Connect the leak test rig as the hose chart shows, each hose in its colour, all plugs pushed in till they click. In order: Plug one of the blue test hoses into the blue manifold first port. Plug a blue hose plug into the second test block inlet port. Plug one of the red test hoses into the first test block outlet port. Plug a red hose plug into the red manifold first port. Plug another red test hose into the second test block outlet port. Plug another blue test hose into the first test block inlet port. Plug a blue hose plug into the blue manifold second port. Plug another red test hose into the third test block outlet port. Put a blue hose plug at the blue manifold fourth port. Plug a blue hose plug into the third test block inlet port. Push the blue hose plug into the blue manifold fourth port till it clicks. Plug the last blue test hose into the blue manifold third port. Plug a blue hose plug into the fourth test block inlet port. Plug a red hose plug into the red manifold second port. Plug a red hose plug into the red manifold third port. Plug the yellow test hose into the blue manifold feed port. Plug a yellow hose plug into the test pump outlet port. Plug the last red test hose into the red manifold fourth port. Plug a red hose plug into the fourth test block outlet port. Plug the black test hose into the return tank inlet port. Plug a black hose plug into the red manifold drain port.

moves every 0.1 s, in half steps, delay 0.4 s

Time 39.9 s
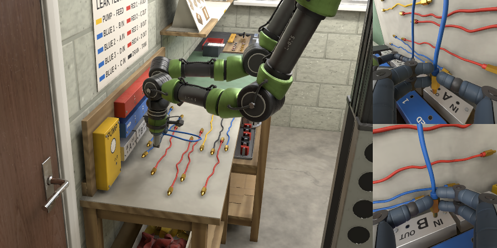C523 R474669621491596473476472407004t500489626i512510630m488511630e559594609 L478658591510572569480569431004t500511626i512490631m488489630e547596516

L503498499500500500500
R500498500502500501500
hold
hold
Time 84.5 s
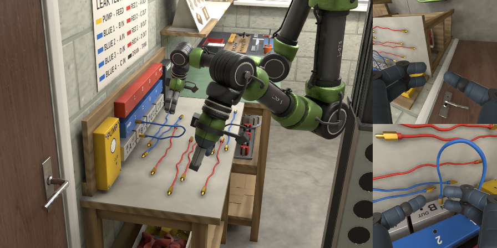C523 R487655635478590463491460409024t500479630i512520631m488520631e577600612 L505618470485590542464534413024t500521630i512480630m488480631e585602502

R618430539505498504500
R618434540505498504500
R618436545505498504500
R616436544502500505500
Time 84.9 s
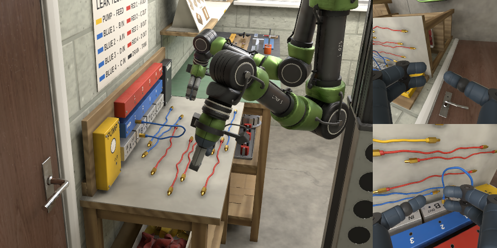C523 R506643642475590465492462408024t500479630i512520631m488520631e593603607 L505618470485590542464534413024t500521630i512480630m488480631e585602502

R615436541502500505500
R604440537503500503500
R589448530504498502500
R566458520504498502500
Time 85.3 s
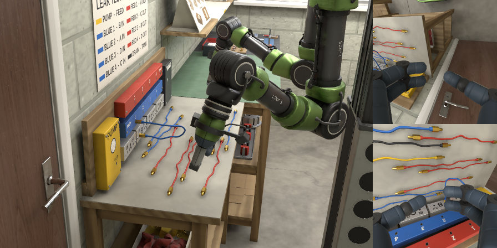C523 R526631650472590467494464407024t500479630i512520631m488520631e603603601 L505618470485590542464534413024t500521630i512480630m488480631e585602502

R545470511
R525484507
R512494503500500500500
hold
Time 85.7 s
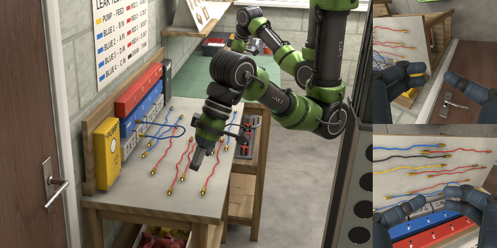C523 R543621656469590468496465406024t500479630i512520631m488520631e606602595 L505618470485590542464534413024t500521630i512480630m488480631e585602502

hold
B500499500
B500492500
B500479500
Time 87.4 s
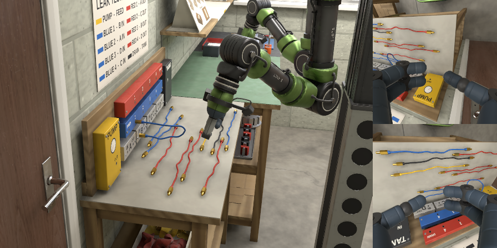C523 R556619696469590468496465406024t500479630i512520631m488520631e615602631 L514617509485590541464534413024t500521630i512480630m488480631e592602540

hold
hold
hold
hold
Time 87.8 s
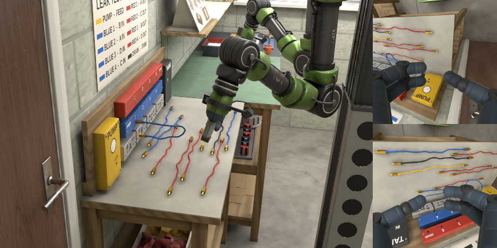C523 R555618693469590469496466406024t500479630i512520631m488520631e614602631 L513618507485590542464535413024t500521630i512480630m488480631e593602540

L496506505500494500500
L489514515498488499500
L473530532497476497500
L459544543493464495500
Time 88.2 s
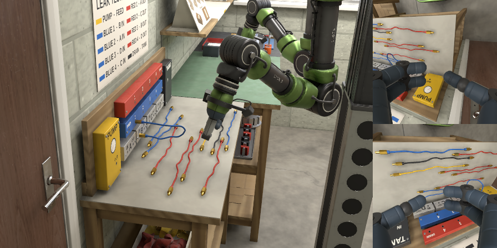C523 R556619695469590469496466406024t500479630i512520631m488520631e614602632 L514618508485590541464534413024t500521630i512480630m488480631e593602540

L443560556492452492500
L433570563492442492500
L430576565493438491500
L429578567495438491500
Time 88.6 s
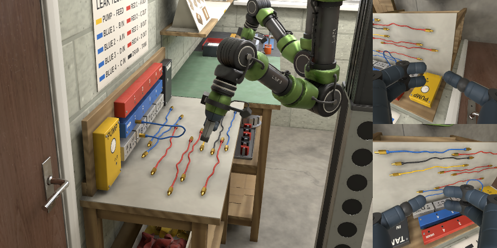C523 R556618694469590469496466406024t500479630i512520631m488520631e614602631 L512620510484590540470534411024t500521630i512480630m488480631e594602540

L433574569496438489500
L437570571498438490500
L438570573498438488500
L439572576500438489500
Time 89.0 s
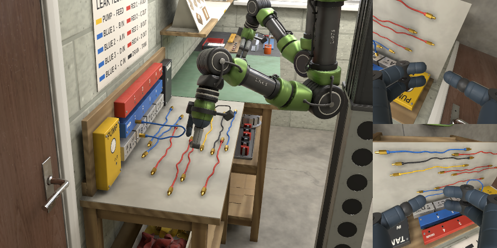C523 R556619695469590469496466406024t500479630i512520631m488520631e614602631 L501632520477593530501531405024t500521630i512480630m488480631e593602536

L444572584505440493500
L450570594509442500500
L457564603511440500500
L461556610513438499500
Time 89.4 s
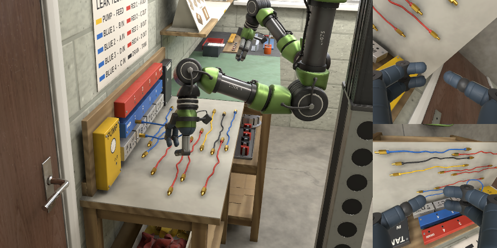C523 R556619694469590469496466406024t500479630i512520631m488520631e614602631 L489645532475595519537527411024t500521630i512480630m488480631e581603534

L467548616513434495500
L474544620513434490500
L482536612511436485500
L487528599509444480500
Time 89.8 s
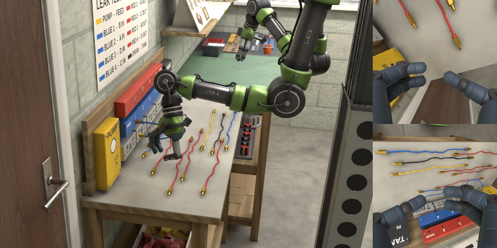C523 R556619695469590469496466406024t500479630i512520631m488520631e614602631 L479657548472595512567529431024t500521630i512480630m488480631e568602537

L491518575506458481500
L495510552505472485500
L499504528502484490500
hold
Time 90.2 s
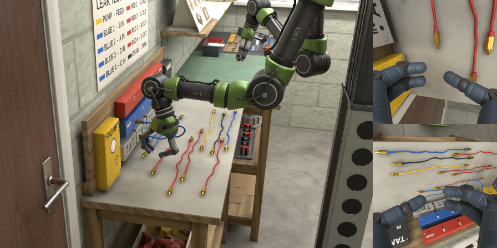C523 R556619695469590469496466406024t500479630i512520631m488520631e615602631 L473666568472596507589528463024t500521630i512480630m488480631e555598543

hold
hold
hold
hold
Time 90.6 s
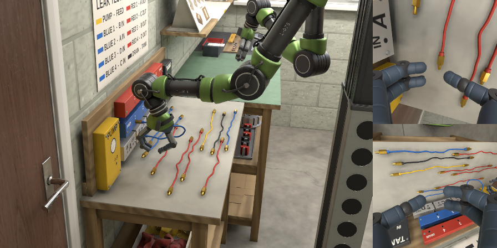C523 R556619695469590469496466406024t500479630i512520631m488520631e615602631 L472668578481598504597519483024t500521630i512480630m488480631e545593549

hold
hold
L501498498
hold
hold
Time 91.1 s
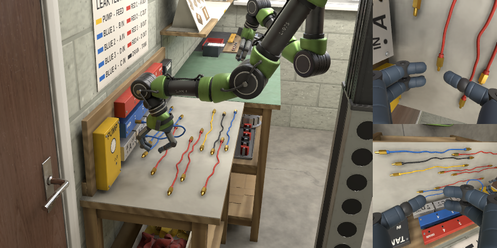C523 R556619695469590469496466406024t500479630i512520631m488520631e615602631 L472668579482598504597519484024t500521630i512480630m488480631e544593549

R503504499 L501502498
R503516499e499518502 L501516498e500518500
R503532499e499534502 L501532498e500534500
R501540498e498546504 L503542499e500546500
R501536498e498540504 L501536498e500540500
hold
R503508499
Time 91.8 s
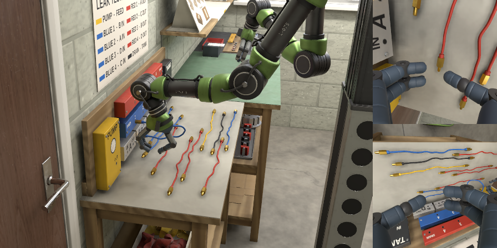C523 R556620695469590469496466406024t500479630i512520631m488520631e615602631 L472670579482598504597519484024t500521630i512480630m488480631e544593549

L503500499
hold
hold
hold
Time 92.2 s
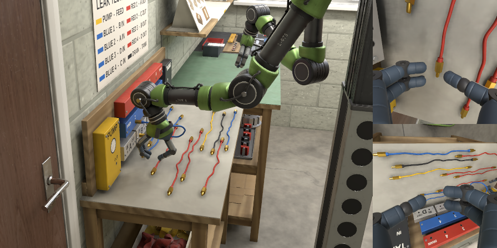C523 R556626695469590469496466406024t500479630i512520631m488520631e614609631 L472676579482598504597519484024t500521630i512480630m488480631e544600549

hold
L500526500498504490500
L499552502494508478500
L500564500495508476500
L503554499
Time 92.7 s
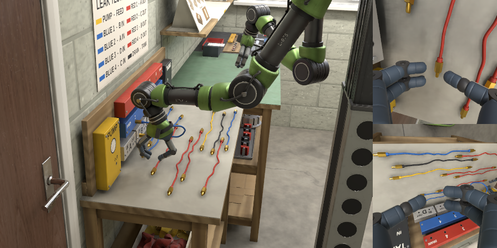C523 R556626695469590469496466406024t500479630i512520631m488520631e614609631 L472676579482598504597519484024t500521630i512480630m488480631e544600549

L505540498
L505526498
L505514498
L503510497
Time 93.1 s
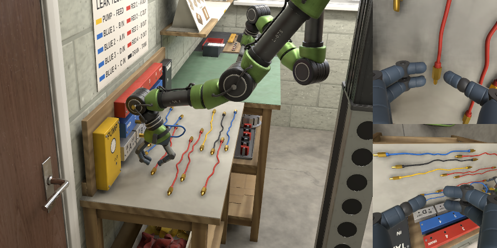C523 R556626695469590469496466406024t500479630i512520631m488520631e614609631 L472683579491600502598509481024t500521630i512480630m488480631e535595552

hold
L501508498m500501500
Lt500498502i500505500m500505500
hold
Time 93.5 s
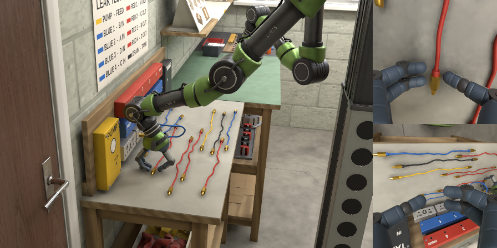C523 R556626695469590469496466406024t500479630i512520631m488520631e615609631 L472688579494600502598506480023t500520628i512480630m488480631e530591554

L501508498499500502500m500505500
Lt500498502i500505500m500505500
L501506498t500498502i500505500m500505500
Lt500503502i500505500m500501500
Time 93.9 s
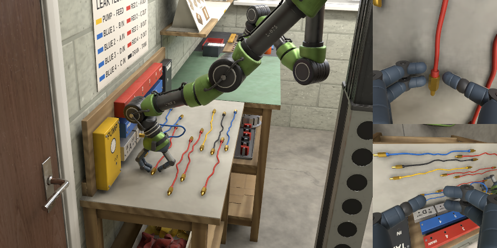C523 R556626695469590469496466406024t500479630i512520631m488520631e614609631 L472688579494600502598506480021t500519627i512481630m488481631e529590554

L501504498i500505500
L501502498i500505500m500499499
L502498496i500499500m500501499
L503494497t500496499i500503498m500505498
